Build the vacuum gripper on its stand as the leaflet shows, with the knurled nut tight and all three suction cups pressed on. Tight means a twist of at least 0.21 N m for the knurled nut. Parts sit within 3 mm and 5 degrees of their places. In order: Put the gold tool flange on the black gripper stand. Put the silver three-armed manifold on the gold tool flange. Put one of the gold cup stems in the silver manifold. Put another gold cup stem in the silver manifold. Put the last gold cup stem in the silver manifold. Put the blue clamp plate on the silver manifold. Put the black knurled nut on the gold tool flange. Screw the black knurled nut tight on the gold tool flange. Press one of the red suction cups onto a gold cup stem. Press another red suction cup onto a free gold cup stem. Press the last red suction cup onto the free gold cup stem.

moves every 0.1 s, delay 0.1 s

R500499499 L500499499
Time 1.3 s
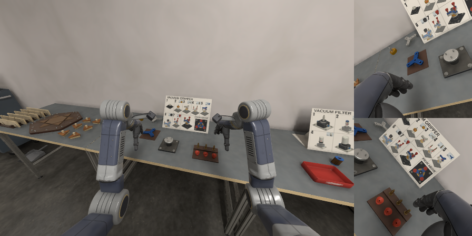C529 R550593364500600501490499599096t515488623i521606624m504606625r487607622l472604602e569609306 L450592364501600500511500401096t515512623i521394624m504394625r487393622l472396602e444607300 E495529

B502501499
B507504497
L499500499 B513507494
B520510490
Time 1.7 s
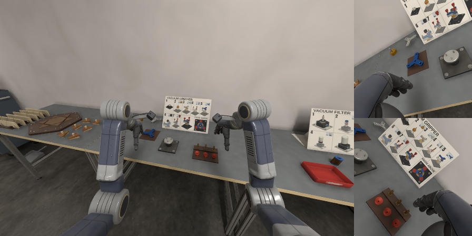C529 R550593364500600501490499599096t515488623i521606624m504606625r487607622l472604602e569609307 L450592364501600500511500401096t515512623i521394624m504394625r487393622l472396602e444607300 E495529

B526514487
R498500500 B532517485
B537520482
B542522480
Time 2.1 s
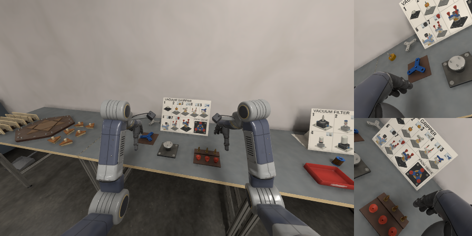C529 R550593364500600501490499599096t515488623i521606624m504606625r487607622l472604602e570609305 L450592364501600499511499401096t515512623i521394624m504394625r487393622l472396602e445607298 E495529

B547524478
B550526476
B553527475
B555528474
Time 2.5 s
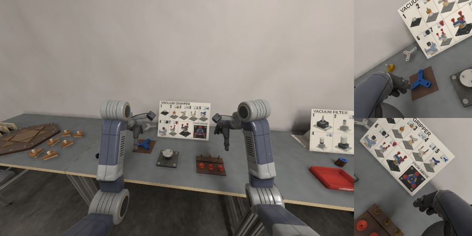C529 R550593364500600500490500599096t515488623i521606624m504606625r487607622l472604602e570609305 L450592364501600499511499401096t515512623i521394624m504394625r487393622l472396602e445607297 E495529

B556529473
B556529473
B556529473
B555528474
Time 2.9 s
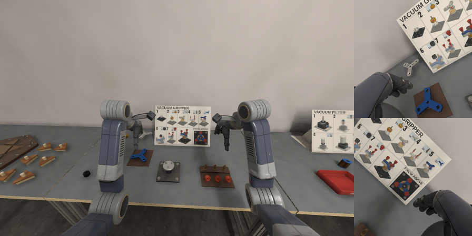C529 R550593364500600500490500599096t515488623i521606624m504606625r487607622l472604602e571609304 L451592364501600499511499401096t515512623i521394624m504394625r487393622l472396602e446607296 E495529

B552527475
B549526476
B546524478
B542522480
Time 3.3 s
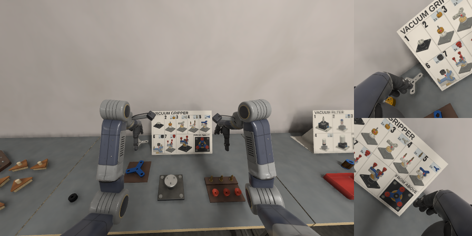C529 R550593364500600500490500599096t515488623i521606624m504606625r487607622l472604602e571609304 L451592363501600499511499401096t515512623i521394624m504394625r487393622l472396602e446607296 E495529

B537519482
B532517485
B526514488
B520511490
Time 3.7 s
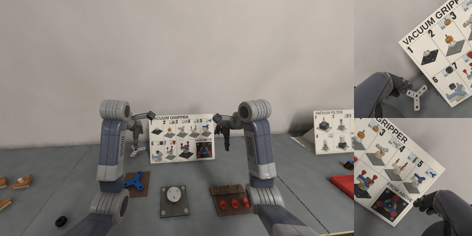C529 R550593363500600500490500599096t515488623i521606624m504606625r487607622l472604602e570609305 L451592363501600499511499401096t515512623i521394624m504394625r487393622l472396602e445607297 E495529

B513507493
B507503497
hold
hold
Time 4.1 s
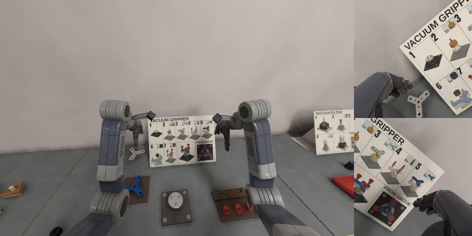C529 R550593363500600500490500599096t515488623i521606624m504606625r487607622l472604602e570609306 L451592363501600499511499401096t515512623i521394624m504394625r487393622l472396602e445607299 E495529

hold
hold
hold
E502510
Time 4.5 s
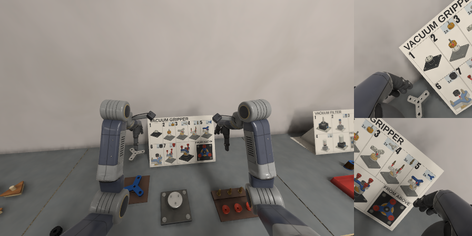C529 R550593364500600500490500599096t515488623i521606624m504606625r487607622l472604602e569609306 L451592363501600499511499401096t515512623i521394624m504394625r487393622l472396602e444607300 E495529

E508534
E515563
E519581
E519578
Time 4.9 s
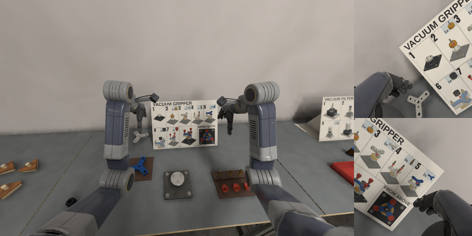C539 R555590363500600500493500600096t515488623i521606624m504606625r487607622l472604602e572605305 L456589366501600499507499400096t515512623i521394624m504394625r487393622l472396602e447604303 E497538

E513554
hold
hold
hold
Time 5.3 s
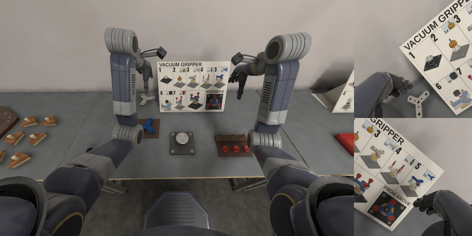C552 R562586362500600500499500600096t515488623i521606624m504606625r487607622l472604602e576601303 L463585371501600499501499400096t515512623i521394624m504394625r487393622l472396602e451600308 E500552

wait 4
Lr500501500
Li501500500m501500500r500518501l500505503
Li502500500r501547490l503533506
Lm502500500r502563461l507560489
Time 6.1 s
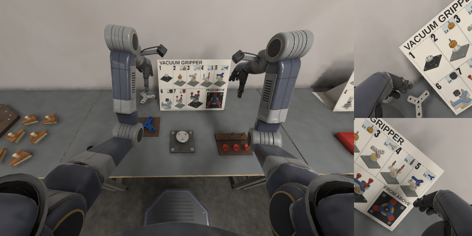C552 R563586362500600500499500600096t515488623i521606624m504606625r487607622l472604602e576601303 L463585371501600499501499400096t515512623i522394624m504394625r487403623l472398604e451600308 E500552

Li502500500r502546449l507559460
Lr501520456l503532454
Ll501507471
Lr501500493l501498488
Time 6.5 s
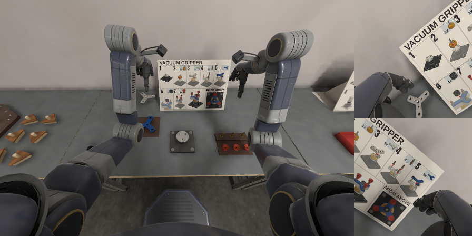C552 R563586362500600500499500600096t515488623i521606624m504606625r487607622l472604602e576601303 L463585371501600499501499400096t515512623i524395624m506394625r489460571l478462567e451600308 E500552

L498500499t500497501i500506501m500503500r501500497
L489506504t500489501i500508501m500512500
L477513509500501500500t500489501i500507501m500512500r500500499
L466520515t500494500i500505500m500505500l500500499
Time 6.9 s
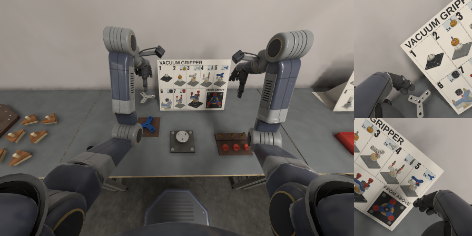C552 R563586362500600500499500600096t515488623i521606624m504606625r487607622l472604602e576601303 L460586372500600499501499400090t515506625i524401625m506401625r490460566l479461560e450600308 E500552

L459525518500502500500t500497500i500504500m500503500
L457526519t500493501i500504500m500504500l500500499
L458526518501501500500t500498500m500502500
L458525519501501500500t500493500i500503500m500503500
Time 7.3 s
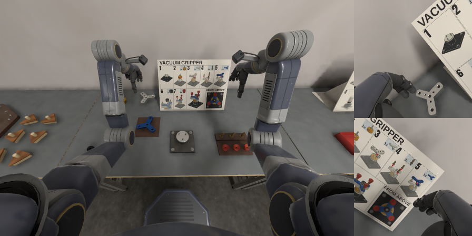C552 R563586362500600500499500600096t515488623i521606624m504606625r487607622l472604602e577601303 L443597380500600499499499400077t515498625i524406626m506407625r490460566l479461559e442604305 E500552

L456525520501502500500t500502500i500500499m500499500
L457526520t500502500i500499500
L458527519501501500500
L459527518501501500500
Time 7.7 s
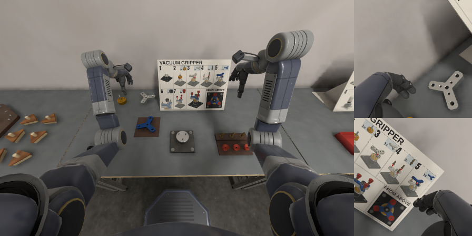C552 R563585362500600500499500600096t515488623i521606624m504606625r487607622l472604602e577601303 L424609389501600499496499400077t515499625i524407625m506407625r490460566l479461559e435605304 E500552

L460527518501502500500
L463527516
L468526514501501500500
L477522510
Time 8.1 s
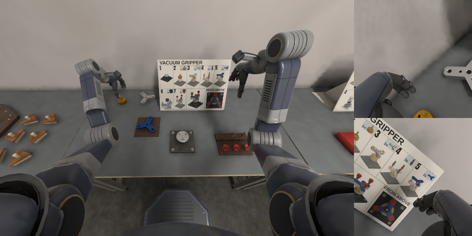C552 R563585362500600500499500600096t515488623i521606624m504606625r487607622l472604602e577601302 L407622397501600499494499400078t515499625i524406626m506407625r490460566l479461559e427601304 E500552

L485517506
L493509503
hold
hold
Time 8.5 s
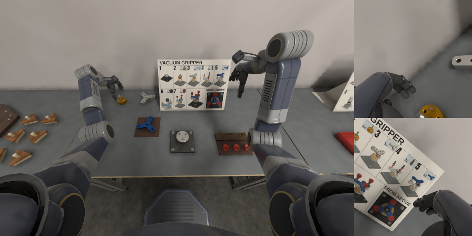C552 R563585362500600500499500600096t515488623i521606624m504606625r487607622l472604602e577601302 L401628400501600499493500400078t515499625i524406626m506407625r490460566l479461559e424599305 E500552

hold
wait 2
L501498498
hold
hold
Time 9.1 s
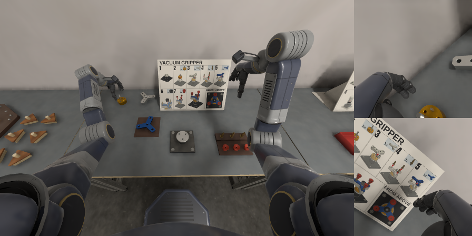C552 R563585362500600500499500600096t515488623i521606624m504606625r487607622l472604602e577601302 L401628400501600500494500400078t515499625i524406626m506407625r490460566l479461559e424599305 E500552

hold
L500507499500501500500
L500515500
L499519500
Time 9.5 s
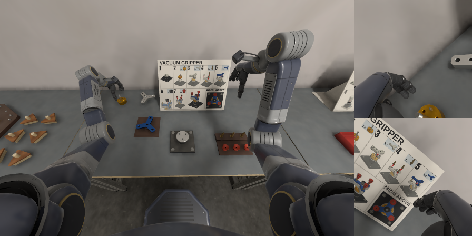C552 R563585362500600500499500600096t515488623i521606624m504606625r487607622l472604602e577601303 L401630400501600500493500400078t515499625i524406626m506407625r490460566l479461559e424599305 E500552

L499519501
L499520500
L499520500
L500517499
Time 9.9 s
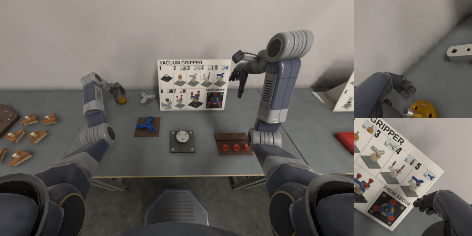C552 R563585362500600500499500600096t515488623i521606624m504606625r487607622l472604602e577601302 L401639400501600500493500400078t515499625i524406626m506407625r490460566l479461559e424601304 E500552

L500513499
L500507499
L500501499
hold
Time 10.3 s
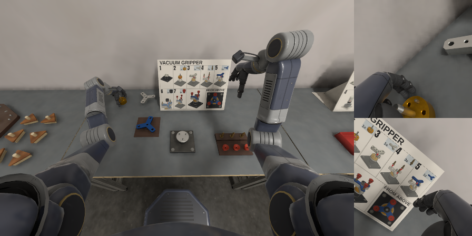C552 R563585362500600500499500600096t515488623i521606624m504606625r487607622l472604602e577601302 L401645400501600500493500400078t515499625i524406626m506407625r490460566l479461559e424602303 E500552

hold
Lt500496500i500504500m500505500
hold
L500499498i500504500m500505500
Lt500496500i500504500m500505500
Li500504500m500505500
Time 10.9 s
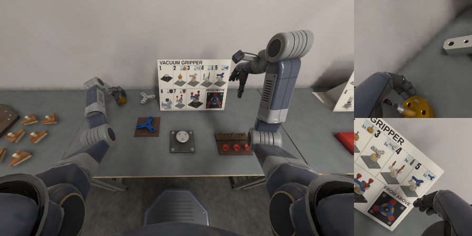C552 R563585362500600500499500600096t515488623i521606624m504606625r487607622l472604602e577601302 L401644400501600500493500400070t515496625i524410625m506411625r490460566l479461559e424602303 E500552

Lt500496500i500505500m500505500
Lt500496500i500505500m500505500
Li500505500m500505500
Lt500496500i500505500m500505500
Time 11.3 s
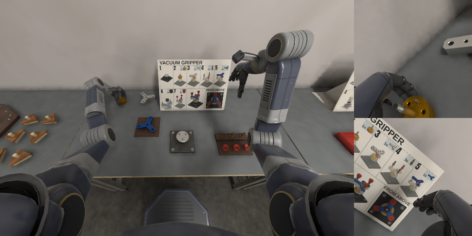C552 R563585362500600500499500600096t515488623i521606624m504606625r487607622l472604602e577601303 L401645400501600500493500400061t515492625i524415625m506417625r490460566l479461559e424602303 E500552

Lt500496500i500505500m501500500
Lt500496500i500505500m500499500
Lt499500500i500501500m500501500
Lt500488499i499505500m500507499r500500499l500500499
Lt501476496i499511498m500513497r500500497l500500497
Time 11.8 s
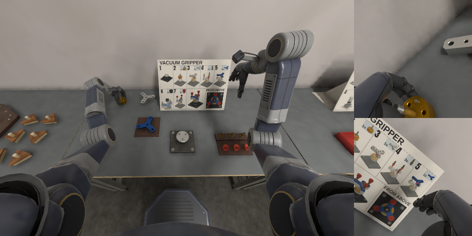C552 R563585362500600500499500600096t515488623i521606624m504606625r487607622l472604602e577601302 L401644400501600500493500400055t515489625i524420626m506419626r490460566l479461559e424602303 E500552

Lt503467493i499516497m500516496l501500497
Lr500500497
L500497499t503467492i498518497m500518495r500500497l501499498
L500495499l501500498
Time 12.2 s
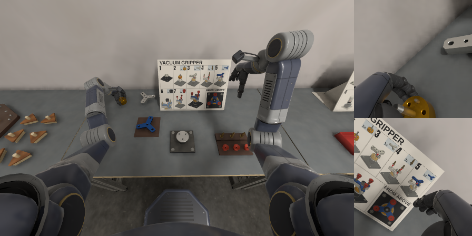C552 R563585362500600500499500600096t515488623i521606624m504606625r487607622l472604602e577601302 L401645400501600500493500400051t515487624i524421625m506421625r490460562l479461556e424602303 E500552

L500491499r500500497l500500498
L500487498r500500497l500500498
L501486498
L501486498r500499498l500499498
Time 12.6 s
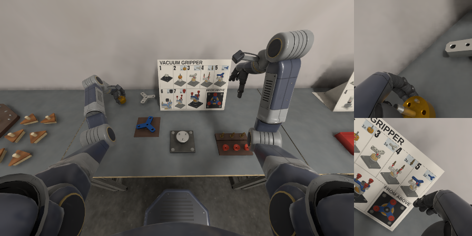C552 R563585362500600500499500600096t515488623i521606624m504606625r487607622l472604602e577601302 L401641400501600500493500400051t515487624i524421625m507421625r490460559l479460554e424602303 E500552

L501489498
hold
L500498499i498517497r499499498l500499499
hold
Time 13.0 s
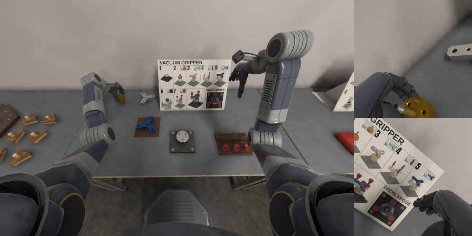C552 R563585362500600500499500600096t515488623i521606624m504606625r487607622l472604602e577601302 L401638400501600500493500400051t515487624i524421625m507421625r491459558l479460552e424601303 E500552

hold
hold
L509490492500503500500r500498499
L518483484500506500500
L528481477500509500500
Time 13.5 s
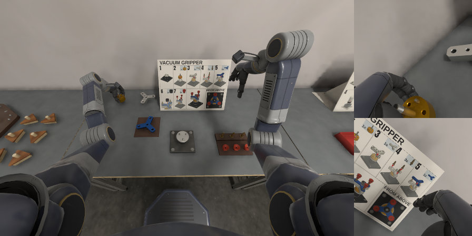C552 R563585362500600500499500600096t515488623i521606624m504606625r487607622l472604602e577601302 L402637399501600500491500400051t515487624i524421625m507421625r490458556l478459551e425602303 E500552

L537483472499512500500
L542486469499513500500
L542488469500512500500
L542489469500512500500
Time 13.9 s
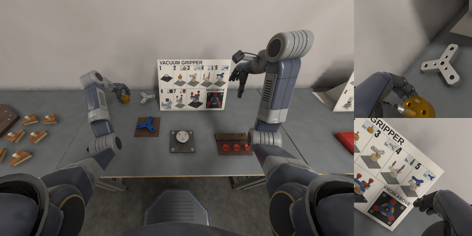C552 R563585362500600500499500600096t515488623i521606624m504606625r487607622l472604602e577601302 L416630388500600500475500403051t516487624i524421625m507421625r490457556l478459551e430611298 E500552

L542489468499513500500
L542490468499513499500
L542491468499513499500
L541493467499513500500
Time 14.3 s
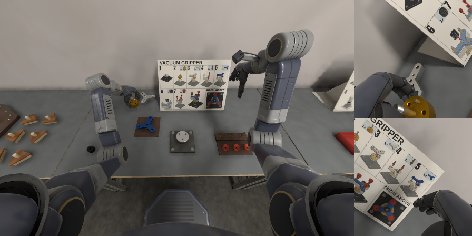C552 R563585362500600500499500600096t515488623i521606624m504606625r487607622l472604602e577601303 L435625375500600500458500409051t516487624i524421625m507421625r490457556l478459551e436618291 E500552

L541493467499512500500
L542493467499512500500
L542494467500513500500
L542494468500513499500
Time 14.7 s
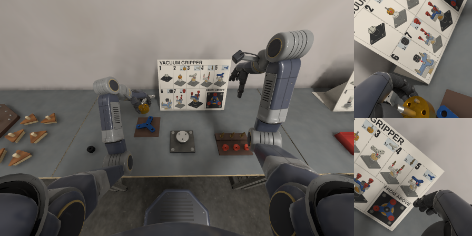C552 R563586362500600500499500600096t515488623i521606624m504606625r487607622l472604602e576601303 L453622361500600500442500418051t516487624i524421625m507421625r490457556l478459551e440623286 E500552

L542494469499512499500
L542494469499512500500
L542495468500513500500
L541496468500513499500
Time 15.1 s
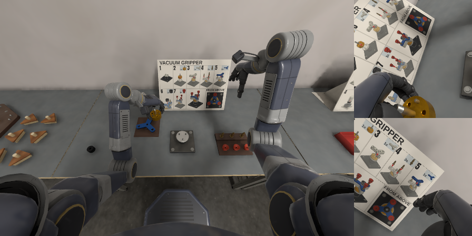C552 R563586362500600500499500600096t515488623i521606624m504606625r487607622l472604602e576601303 L471620348500600500428500431051t516487624i524421625m507421625r490457556l478459551e445626281 E500552

L541498469499512499500
L540499470499512500500
L540501471500512500500
L536504473500511500500
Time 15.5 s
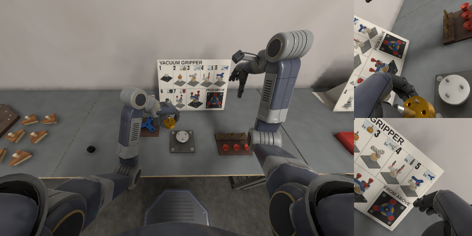C552 R563586362500600500499500600096t515488623i521606624m504606625r487607622l472604602e576601303 L490619335500600499416500446051t516487624i524421625m507421625r490457556l478459551e449627278 E500552

L529506477500509499500
L519509484500507499500
L511510490500505500500
L505506495
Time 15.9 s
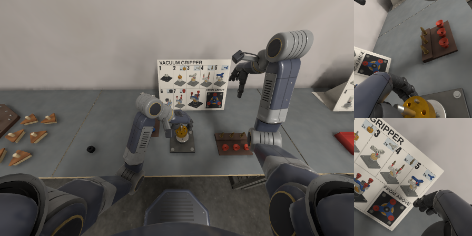C552 R563586362500600500499500600096t515488623i521606624m504606625r487607622l472604602e576601303 L503623325500600500409500459051t516487624i524421625m507421625r490457556l478459551e451629274 E500552

hold
L499499499500500499500
hold
hold
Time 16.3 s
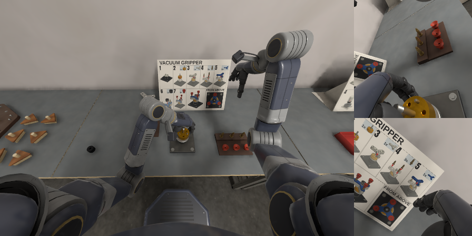C552 R563586362500600500499500600096t515488623i521606624m504606625r487607622l472604602e576601303 L504624324500600500408500460051t516487624i524421625m507421625r490457556l478459551e451629273 E500552

L498500500
L497500501
L498501501
hold
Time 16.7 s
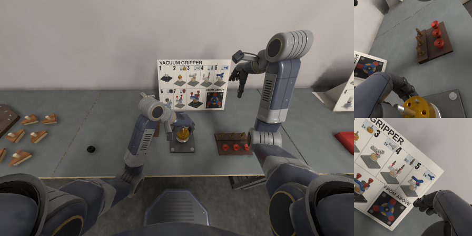C552 R563586362500600500499500600096t515488623i521606624m504606625r487607622l472604602e576601303 L504625325500600499408500460051t516487624i524421625m507421625r490457556l478459551e451630273 E500552

L499501499
L499501499
L500502499
L500503499
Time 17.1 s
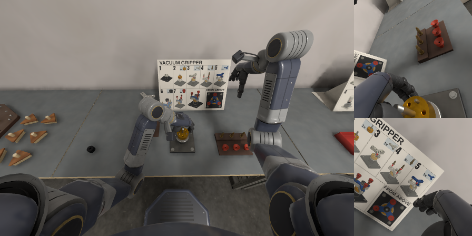C552 R563586362500600500499500600096t515488623i521606624m504606625r487607622l472604602e576601303 L504626325500600500408500460051t516487624i524421625m507421625r490457556l478459551e451630273 E500552

L499504499
L499505499
L499505499
L499504499
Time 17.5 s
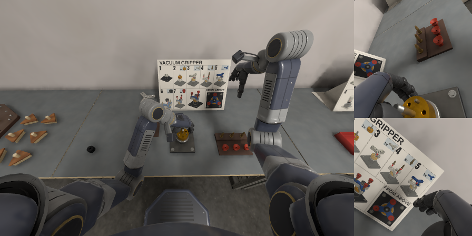C552 R563586362500600500499500600096t515488623i521606624m504606625r487607622l472604602e576601303 L504628325500600500408500460051t516487624i524421625m507421625r490457556l478459551e450630271 E500552

L499502499
hold
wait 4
L498499499
hold
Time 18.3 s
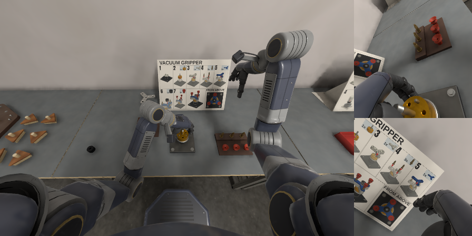C552 R563586362500600500499500600096t515488623i521606624m504606625r487607622l472604602e576601303 L504629325500600500408500460051t516487624i524421625m507421625r490457556l478459551e450631270 E500552

hold
Lt502475495i499513498m499513497
L498498499t501491499i500504499m500505499
Lt500501500i500499500m500499500
Lt500502500i500498500m500498500
Lt500503500i499497500m500497500
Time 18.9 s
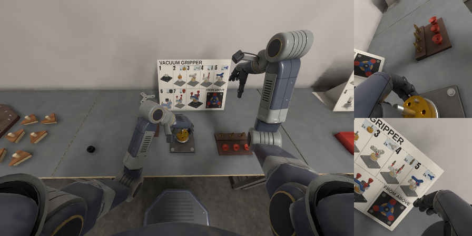C552 R563586362500600500499500600096t515488623i521606624m504606625r487607622l472604602e576601303 L503629325500600500408500460053t516487624i525420625m506420625r490457556l478459551e450631270 E500552

Lt500504500i499497500m500497500
Lt500511500i499488500m500488500r500502504l500501502
L500499499499500500500t500511500i500488500l500502505
Lt499508500i500492500m500492500r500502507l500501504
